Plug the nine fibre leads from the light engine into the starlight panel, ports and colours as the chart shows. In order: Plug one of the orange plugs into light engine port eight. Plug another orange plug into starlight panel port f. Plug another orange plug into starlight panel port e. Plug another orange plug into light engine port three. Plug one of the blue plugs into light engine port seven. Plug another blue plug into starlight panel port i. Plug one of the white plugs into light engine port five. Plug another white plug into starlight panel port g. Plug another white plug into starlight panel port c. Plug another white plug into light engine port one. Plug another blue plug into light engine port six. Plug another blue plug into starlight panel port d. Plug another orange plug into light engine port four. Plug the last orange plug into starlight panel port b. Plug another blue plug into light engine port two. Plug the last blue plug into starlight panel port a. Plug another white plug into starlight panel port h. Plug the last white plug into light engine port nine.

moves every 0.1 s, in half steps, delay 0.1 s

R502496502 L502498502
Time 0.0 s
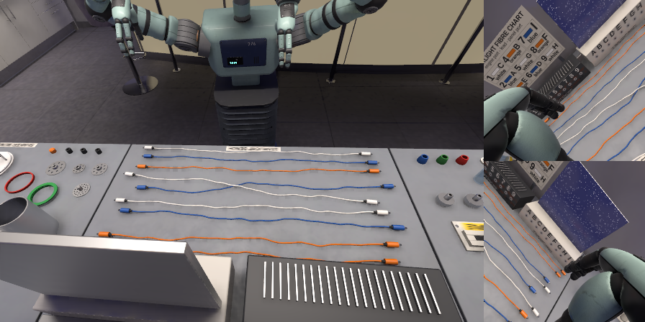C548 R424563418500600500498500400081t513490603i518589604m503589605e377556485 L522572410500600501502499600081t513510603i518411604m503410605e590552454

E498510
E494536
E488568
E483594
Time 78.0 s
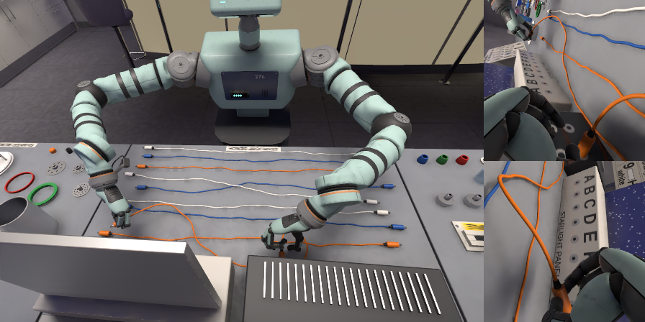C548 R411640323472589465577499436003t518527590i515548591m506538552e373601418 L514638304495590457600501490014t514479590i514442592m505463562e590606370

R535498488500470500500
R537500488500470500500
R535504488498472500500
R533506491498474500500
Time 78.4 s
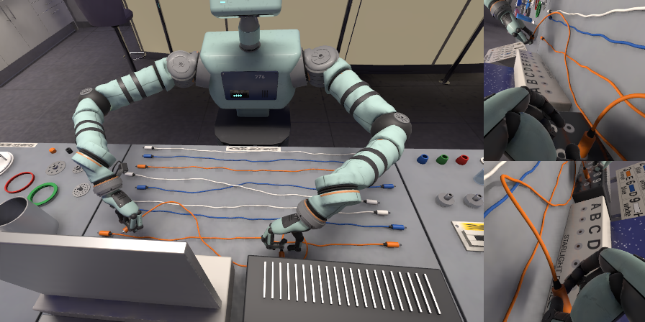C548 R419641320480589459589499455003t518527590i515548591m506538552e376605413 L514638304495590457600501490014t514479590i514442592m505463562e590606370

R529506491500476500500t499511495i502490494
R525506489500480502500
R519506488498484502500
R515506486498486500500
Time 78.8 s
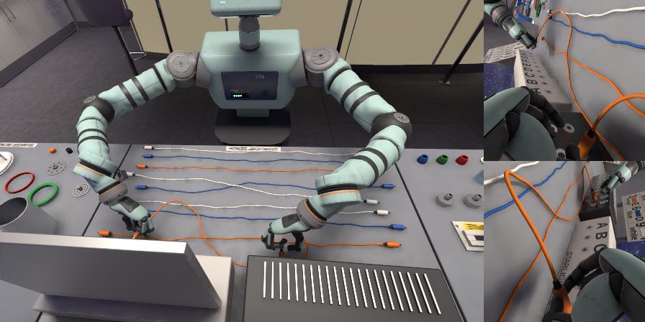C548 R425643317486589456595500470003t517527590i515548591m506538552e380608408 L514638304495590457600501490014t514479590i514442592m505463562e590606370

R512504483500490500500
R510506479500492500500
R508508477500494500500
R504506479498496500500
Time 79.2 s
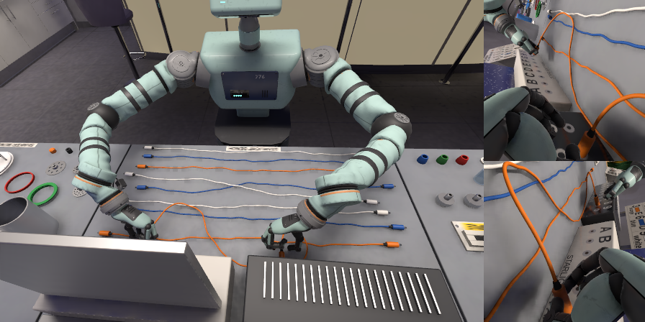C548 R427645312490589456597500477003t517527590i515548591m506538552e384611403 L514638304495590457600501490014t514479590i514442592m505463562e590606370

R503502488
hold
hold
hold
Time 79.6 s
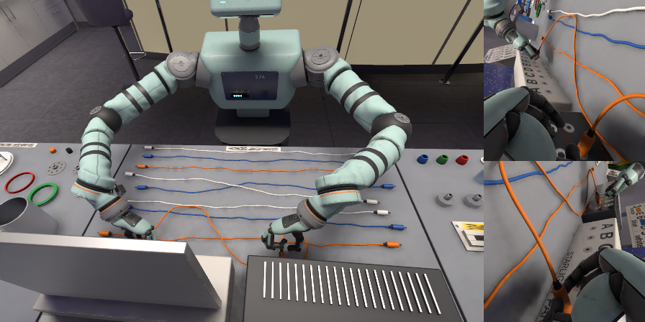C548 R427646310490589455597499478003t517527590i515548591m506538552e385612402 L514638304495590457600501490014t514479590i514442592m505463562e590606370

hold
hold
R500496504502494502500
R500496504504488500500t499510495
R500498502504484500500
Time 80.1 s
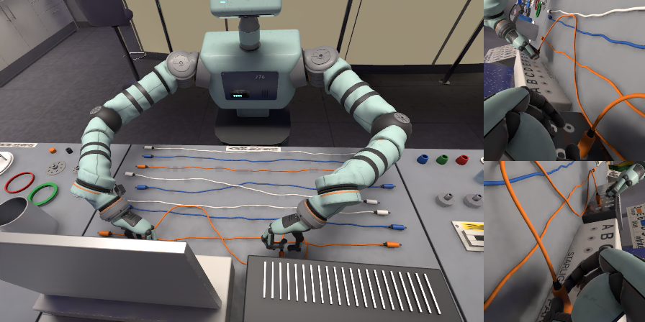C548 R427646310491589456598500481003t517527590i515548591m506538552e386612401 L514638304495590457600501490014t514479590i514442592m505463562e590606370

R502498502504482500500
R502496502506482499500
R500496502506482501500
R500498502504484502500
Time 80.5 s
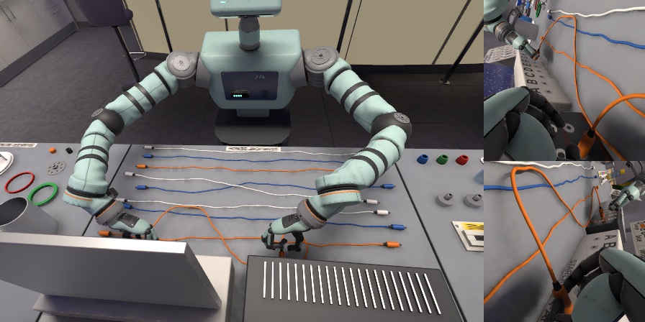C548 R427646310498591458600500495003t516527590i515548591m506538552e389612398 L514638304495590457600501490014t514479590i514442592m505463562e590606370

R502496502502488500500
R502496502502494500500
hold
R500496502500500500500
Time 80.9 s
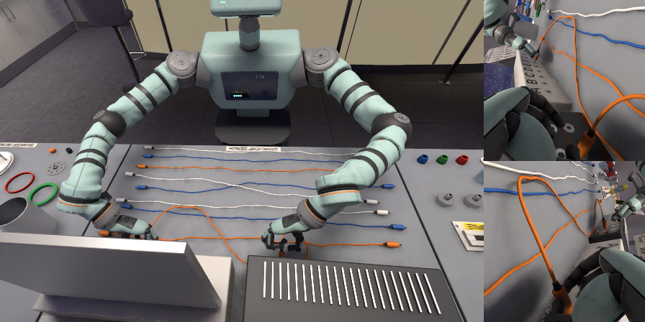C548 R427646310501592460600500502003t516527590i515548591m506538552e391612396 L514638304495590457600501490014t514479590i514442592m505463562e590606370

hold
Rt500512494i503488493
R500498504500502500500t500514493i503487491
R500498502502506500500i503486491
R500496500504508502500
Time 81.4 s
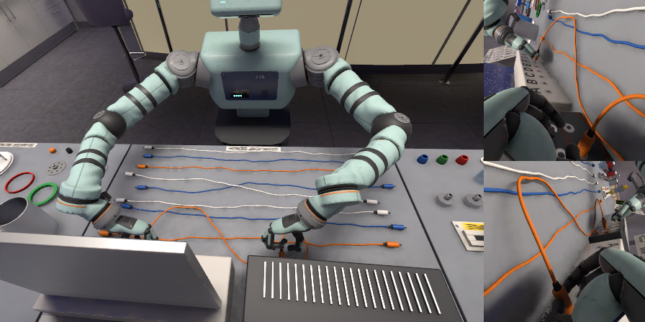C548 R427646310500592461600500501003t515527590i515548591m506538552e390612396 L514638304495590457600501490014t514479590i514442592m505463562e590606370

R500494500502506502500
R500494500500504500500
hold
R500496500
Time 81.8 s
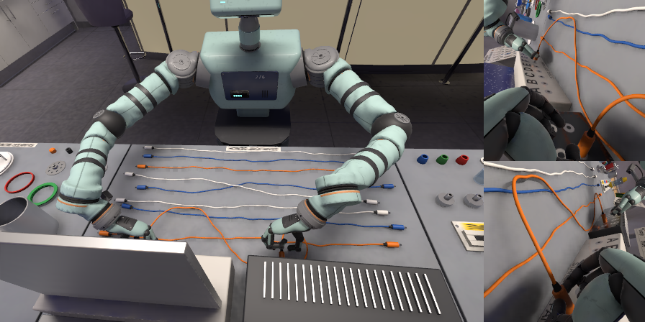C548 R427646310498592462600500497003t514528590i516548591m506538552e391611396 L514638304495590457600501490014t514479590i514442592m505463562e590606370

R500496498
R502496498
R502498498500500500500
R502496498
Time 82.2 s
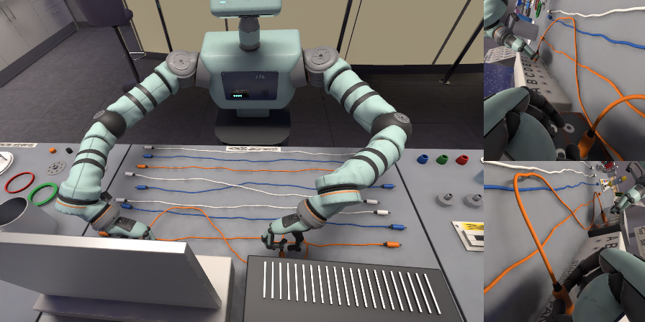C548 R427646309498593462600500497003t515527590i516548591m506538552e391611395 L514638304495590457600501490014t514479590i514442592m505463562e590606370

R502496498
R502496496
R502496496
R502498496
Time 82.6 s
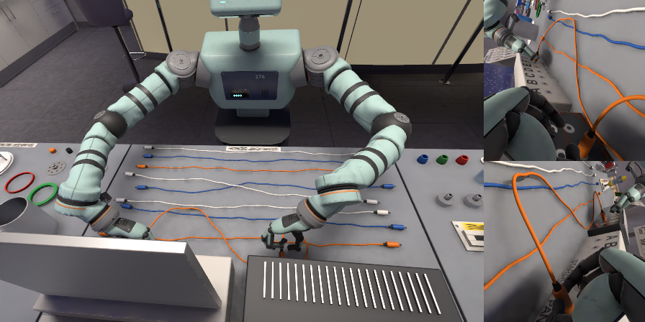C548 R426646308498593462600500497003t515527590i516548591m506538552e392611394 L514638304495590457600501490014t514479590i514442592m505463562e590606370

R502498496
R499496494
R499496494
R499496494
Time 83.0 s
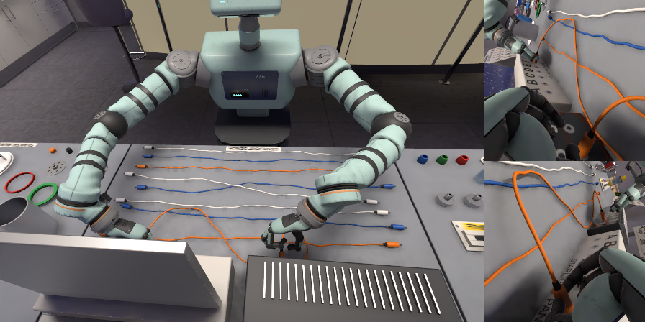C548 R426646308499593462600500497003t516527590i516548591m506538552e393611394 L514638304495590457600501490014t514479590i514442592m505463562e590606370

R499498492
R501498494
R501496494
R501496494
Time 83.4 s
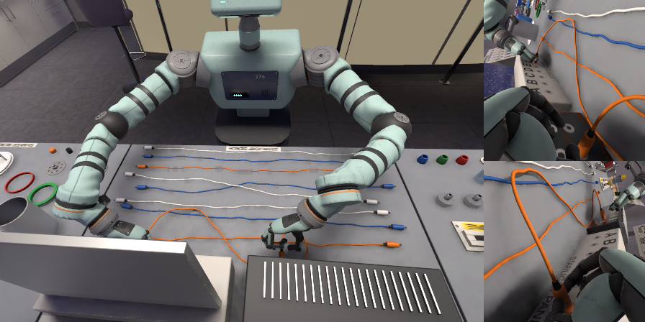C548 R427646307498593462600500497003t516527590i516548591m506538552e394611393 L514638304495590457600501490014t514479590i514442592m505463562e590606370

hold
R499496494
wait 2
R500498498
R500498502
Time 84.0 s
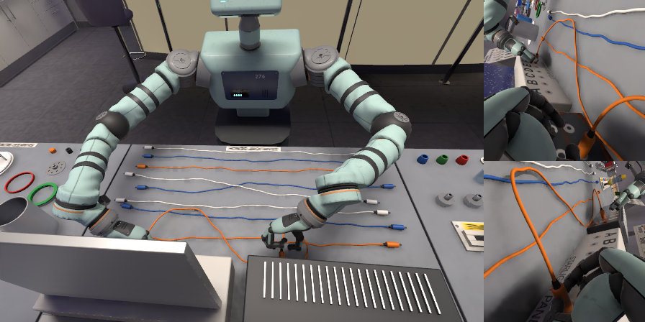C548 R427646306498592462600500497003t517527590i516548591m506538552e394611393 L514638304495590457600501490014t514479590i514442592m505463562e590606369

R503498506
R503496508
R503496508
R503496508
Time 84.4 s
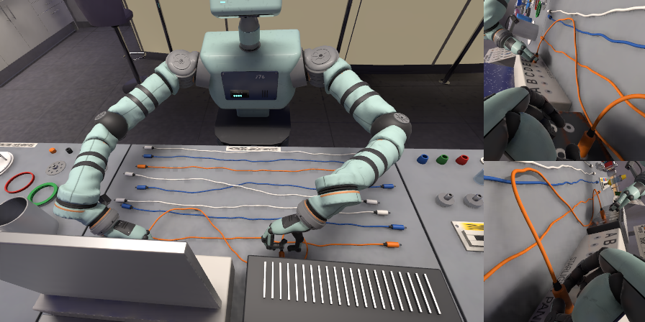C548 R427646307498592462600500497003t515527590i516548591m506538552e393611394 L514639304495590457600501490014t514479590i514442592m505463562e590606370

R503496508
hold
hold
hold
hold
